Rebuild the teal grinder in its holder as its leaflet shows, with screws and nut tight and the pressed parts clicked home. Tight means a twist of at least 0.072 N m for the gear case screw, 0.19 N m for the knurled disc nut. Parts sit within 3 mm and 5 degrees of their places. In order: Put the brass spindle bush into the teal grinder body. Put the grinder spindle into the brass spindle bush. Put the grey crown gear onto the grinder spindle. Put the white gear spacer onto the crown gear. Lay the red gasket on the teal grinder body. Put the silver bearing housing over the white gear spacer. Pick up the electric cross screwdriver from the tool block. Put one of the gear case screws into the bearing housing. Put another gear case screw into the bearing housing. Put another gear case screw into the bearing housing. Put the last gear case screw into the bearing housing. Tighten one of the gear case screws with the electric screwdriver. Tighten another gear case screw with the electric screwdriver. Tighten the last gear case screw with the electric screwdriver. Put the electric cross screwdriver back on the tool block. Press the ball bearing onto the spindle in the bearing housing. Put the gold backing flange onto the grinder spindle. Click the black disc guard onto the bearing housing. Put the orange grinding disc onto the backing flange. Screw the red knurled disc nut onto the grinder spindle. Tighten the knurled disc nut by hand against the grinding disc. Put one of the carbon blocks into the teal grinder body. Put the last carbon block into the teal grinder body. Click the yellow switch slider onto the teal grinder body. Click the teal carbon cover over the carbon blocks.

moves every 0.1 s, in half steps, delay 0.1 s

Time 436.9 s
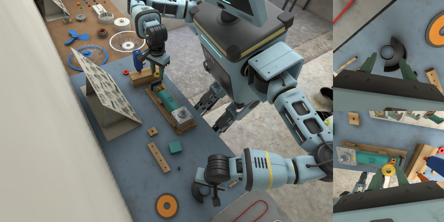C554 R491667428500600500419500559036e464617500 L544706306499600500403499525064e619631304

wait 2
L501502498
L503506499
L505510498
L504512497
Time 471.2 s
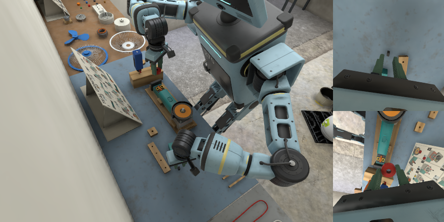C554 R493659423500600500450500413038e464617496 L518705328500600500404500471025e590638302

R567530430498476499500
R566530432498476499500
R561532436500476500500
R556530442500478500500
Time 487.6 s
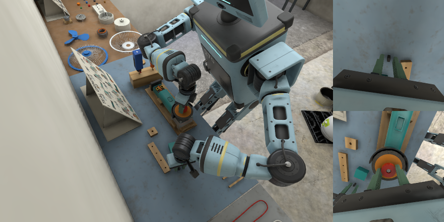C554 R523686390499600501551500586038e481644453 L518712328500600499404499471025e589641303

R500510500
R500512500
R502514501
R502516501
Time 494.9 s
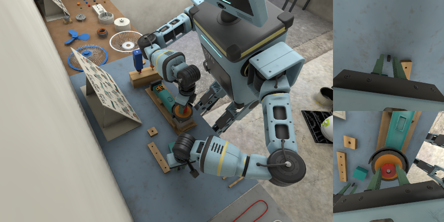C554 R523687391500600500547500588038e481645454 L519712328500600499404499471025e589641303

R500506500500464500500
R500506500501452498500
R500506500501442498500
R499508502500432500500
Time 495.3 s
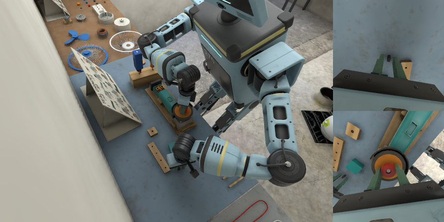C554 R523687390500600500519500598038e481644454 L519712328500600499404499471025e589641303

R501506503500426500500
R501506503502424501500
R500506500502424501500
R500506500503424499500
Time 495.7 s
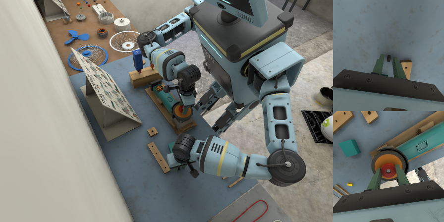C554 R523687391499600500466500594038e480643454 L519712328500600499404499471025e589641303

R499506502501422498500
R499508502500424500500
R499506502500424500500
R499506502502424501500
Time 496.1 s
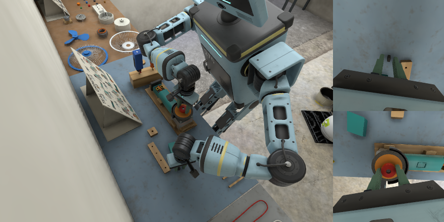C554 R523687391500600500426500567038e480641454 L519712328500600499404499471025e589641303

R499506502502424501500
R499506502502424501500
R501508503502424501500
R501508503502424501500
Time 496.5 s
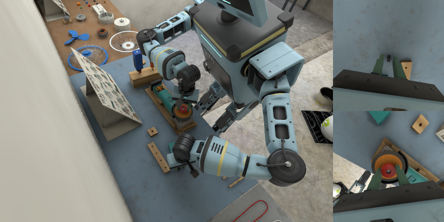C554 R523687391500600500402500517038e480640454 L519712328500600499404499471025e589641303

R499506502503424499500
R499506502503424499500
R499506502500424500500
R499506502500422500500
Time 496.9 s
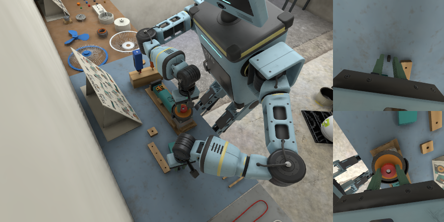C554 R523687391500600500410500457038e479638454 L519712328500600499404499471025e589641303

R499508502502424501500
R499506502502424501500
R499506502500424500500
R499506502500424500500
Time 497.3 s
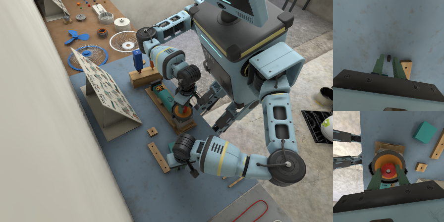C554 R523687391500600500447500415038e479637454 L519712328500600499404499471025e589641303

R499506502502424501500
R497508501502424501500
R499506502500424500500
R499506502500424500500
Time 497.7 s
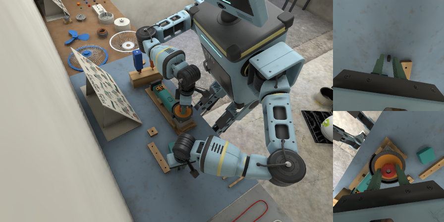C554 R523687390500600500500500400038e479636454 L519712328500600499404499471025e589641303

R500506500502424501500
R498508499502426501500
R499506502500424500500
R499506502500424500500
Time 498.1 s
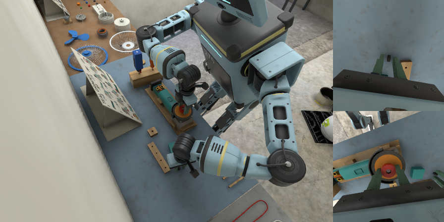C554 R523687390500600500553500415038e479635453 L519712328500600499404499471025e589641303

R500506500502430501500
R498506499502440501500
R499508502500450500500
R500506500500460500500
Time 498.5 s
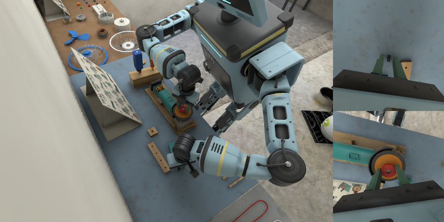C554 R523687390500600500586500449038e479634453 L519712328500600499404499471025e589641303

R500506500502474501500
hold
hold
hold
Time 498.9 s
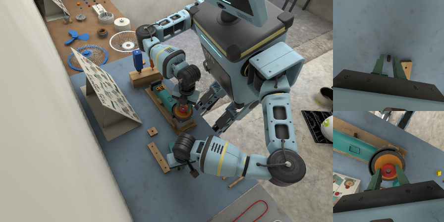C554 R523687390500600500593500463038e479634453 L519712328500600499404499471025e589641303

R500506500500504500500
R500506500500508500500
R498506499500514500500
R498508499500522500500
R498506499502530501500
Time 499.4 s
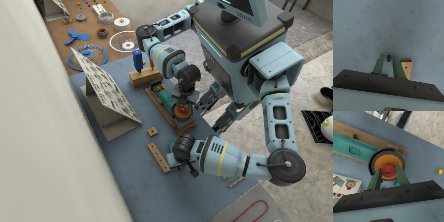C554 R523687390500600500591500458038e479634454 L519712328500600499404499471025e589641303

R500506500502536501500
R500506500500542500500
R497508501500546500500
R498508499500546500500
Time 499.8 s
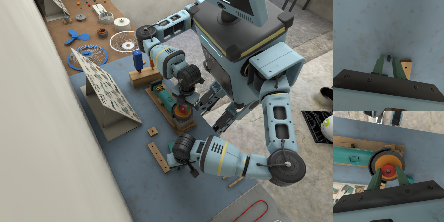C554 R523687390500600500580500439038e479635454 L519712328500600499404499471025e589641303

R498506499502548501500
R498506499500548500500
R498508499500546500500
R498508499502548501500
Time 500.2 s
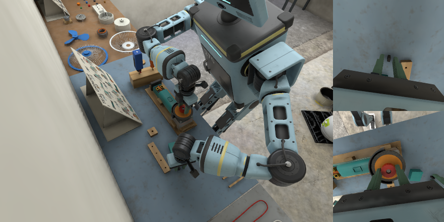C554 R523687390500600500551500414038e479637454 L519712328500600499404499471025e589641303

R498506499500548500500
R497506501500548500500
R497506501502548501500
R497506501502548501500
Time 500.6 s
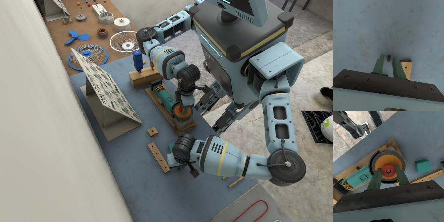C554 R523687390501600500519500402038e479638454 L519712328500600499404499471025e589641303

R497508501499548502500
R497508501499548502500
R497506501502548501500
R497506501502548501500
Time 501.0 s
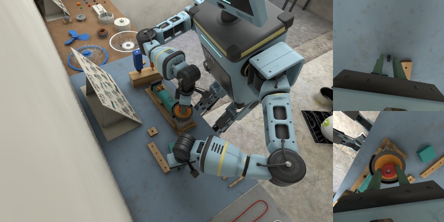C554 R523687391500600500484500401038e479639454 L519712328500600499404499471025e589641303

R497508501502548501500
R499508502500548500500
R499506502500548500500
R499506502502548501500
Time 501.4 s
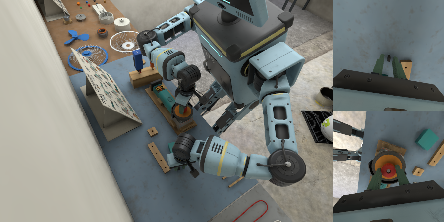C554 R523687391500600500451500413038e480641454 L519712328500600499404499471025e589641303

R497506501502548501500
R499506502502548501500
R499508502500548500500
R499508502500548500500
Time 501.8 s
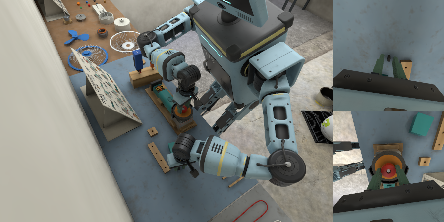C554 R523687391500600500427500432038e480643454 L519712328500600499404499471025e589641303

R499506502502546501500
R499506502502546501500
R499506502500546500500
R499508502500542500500
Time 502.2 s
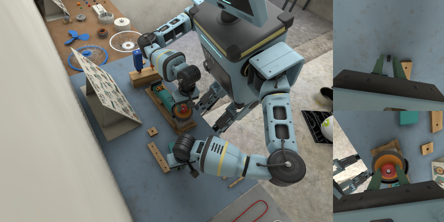C554 R523687391499600500407500464038e481645454 L519712328500600499404499471025e589641303

R499508502501536498500
R499506502503528499500
R499506502502518501500
R499506502500508500500
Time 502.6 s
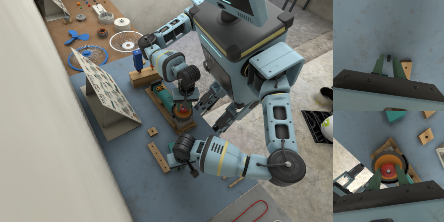C554 R523687391500600500400500490038e481646454 L519712328500600499404499471025e589641303

hold
hold
R499506502502502501500
R499508502502508501500
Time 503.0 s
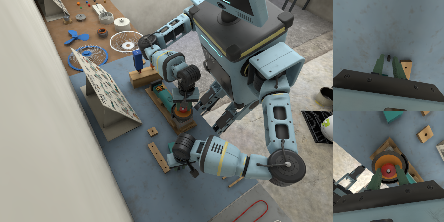C554 R523687391500600500400500494038e481646454 L519712328500600499404499471025e589641303

R499508502500514500500
R499506502500522500500
R499506502503530499500
R499506502503542499500
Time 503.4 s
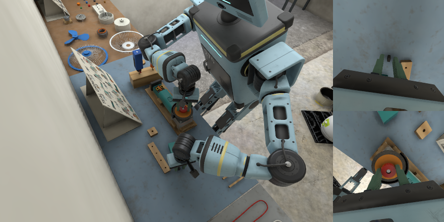C554 R523687391500600500400500506038e481647454 L519712328500600499404499471025e589641303

R499508502500552500500
R501508503500560500500
R499506502502564501500
R499506502502566501500
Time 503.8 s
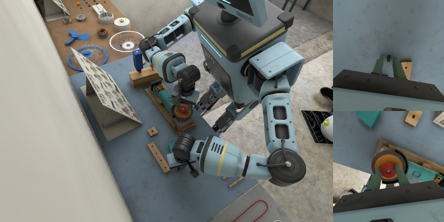C554 R523687391500600500410500544038e482649454 L519712328500600499404499471025e589641303

R499506502500566500500
R501508503500568500500
R502506501500566500500
R502506501502566501500
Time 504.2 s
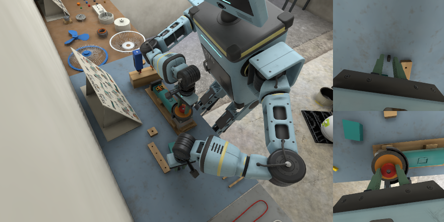C554 R523687391500600500436500577038e484653454 L519712328500600499404499471025e589641303

R500506500500566500500
R500508500500568500500
R500506500500568500500
R500506500500566500500
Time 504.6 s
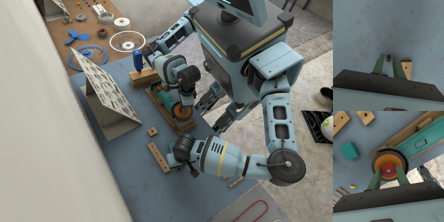C554 R523687391499600500486500599038e486657453 L519712328500600499404499471025e589641303

R500506500500566500500
R500508500500562500500
R500506500500558500500
R500506500500548500500
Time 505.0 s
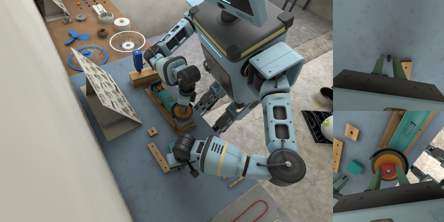C554 R523687391500600500532500595038e488661453 L519712328500600499404499471025e589641303

R500506500500536500500
R500506500500520500500
R500506500500508500500
hold
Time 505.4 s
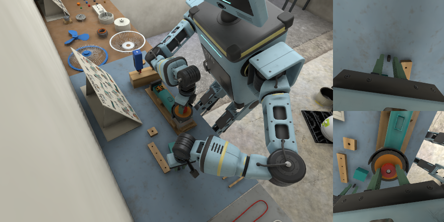C554 R523687391500600500552500585038e490663453 L519712328500600499404499471025e589641303

hold
R500504500e489486503
R500502500500500500514
R500500500500500500510
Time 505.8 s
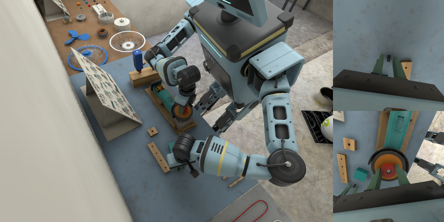C554 R523687391500600500552500585038e489662453 L519712328500600499404499471025e589641303

Re496494500
hold
hold
hold
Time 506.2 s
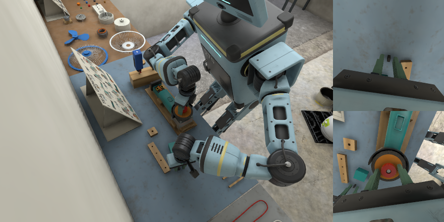C554 R523687391500600501552500585048e488661453 L519712328500600499404499471025e589641303

Re492486502
Re477462503
Re469442503
Re469434503
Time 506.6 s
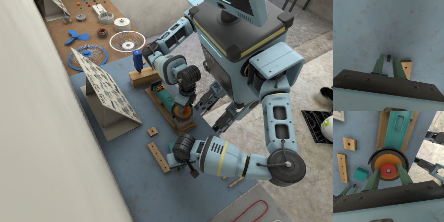C554 R523687391499600500552500585048e486657453 L519712328500600499404499471025e589641303

R500500500e473430503
Re478428502
Re484428500
Re488426500
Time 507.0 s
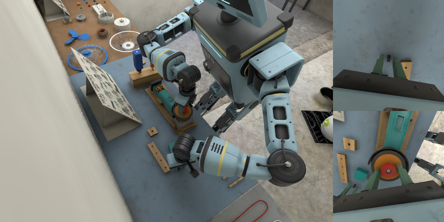C554 R523688391499600501552500585048e480642453 L519712328500600499404499471025e589641303

Re494426499
Re499426497
Re505426496
Re506442497
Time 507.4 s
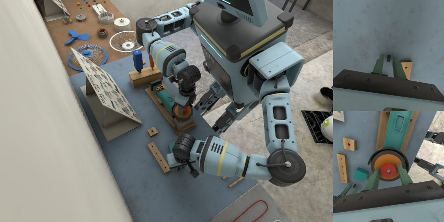C554 R523688391499600500552500585048e479626453 L518712328500600499404499471025e589641303

hold
hold
R500500500500500500503
R500498500
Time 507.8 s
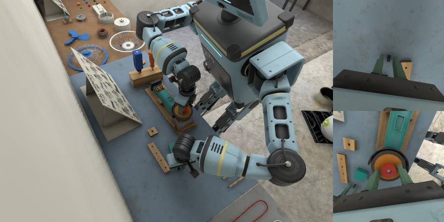C554 R523687391500600500552500585048e480619452 L519712328500600499404499471025e589640303

R502498501498500499496
hold
R499498502501500498500
hold
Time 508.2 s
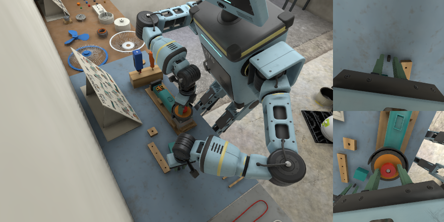C554 R524687391500600500552500585047e479619453 L519712328500600499404499471025e589640303

hold
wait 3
R500500500500500500497
hold
R500500500500500500497
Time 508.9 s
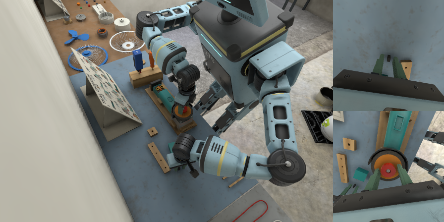C554 R523687391501600500552499585045e479619453 L519712328500600499404499471025e589640303

hold
R500500500500500500497
hold
R500502500500500500497
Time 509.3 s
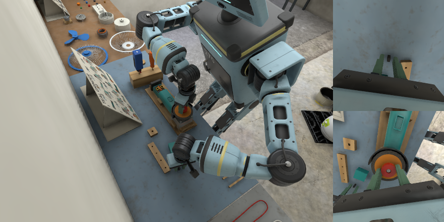C554 R523687391500600500552499585039e479619453 L519712328500600499404499471025e589640303

hold
R500502500500500500497
hold
R500500500500500500497
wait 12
R500500500500500500520
hold
hold
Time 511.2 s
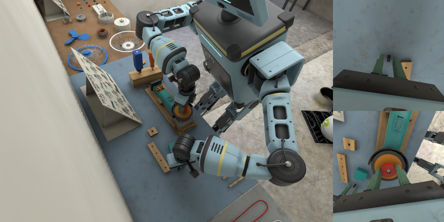C554 R523687391500600500552499585047e479619453 L519712328500600499404499471025e589640303

hold
hold
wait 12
R500500500500486500500
R500500500500462500500
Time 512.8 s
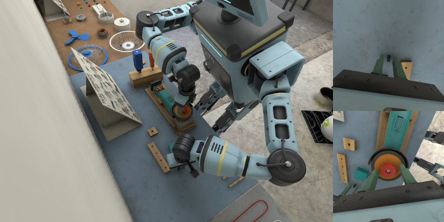C554 R523687391500600500551499586058e479619453 L519712328500600499404499471025e589640303

R500500500500444500500
R500500500500438500500
R500500500500438500500
R500500500500438500500
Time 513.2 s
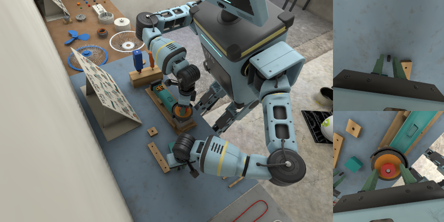C554 R523687391500600500513500599058e479620453 L519712328500600499404499471025e589640303

R500500500500438500500
R500500500500440500500
R500500500500438500500
R498500499500438500500
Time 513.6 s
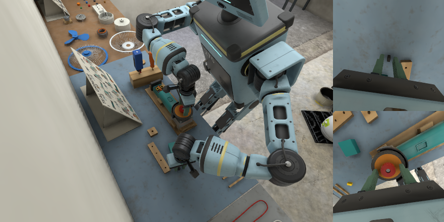C554 R523687391500600500473500596058e479621453 L519712328500600499404499471025e589640303

R497500501500438500500
R500500500500438500500
R502500501500438500500
R500500500500438500500
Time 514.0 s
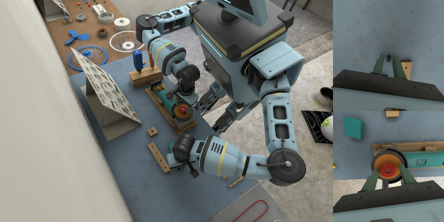C554 R523687391500600500428500569058e479622453 L518712328500600499404499471025e589640303

R500500500500438500500
R500500500500440500500
R500500500500438500500
R500500500500438500500
